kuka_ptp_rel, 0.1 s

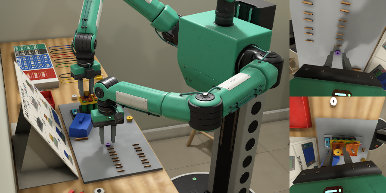R joints -42 147 31 112 122 -55 142, 539 -249 962, 0 0 -100, -100 9 0, 32. L joints 89 16 -95 89 -91 85 -35, 592 -3 886, 0 0 -100, 95 -31 0, 28. Torso joints 577. Camera 1294 1138 1767, -53 -71 -46, -81 59 3

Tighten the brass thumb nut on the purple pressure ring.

R: PTP_REL {A1 0.03, A2 -0.05, A3 -0.03, A4 0.04, A5 -0.01, A6 -0.01, A7 -0.03}
R: GRIP(27.6)
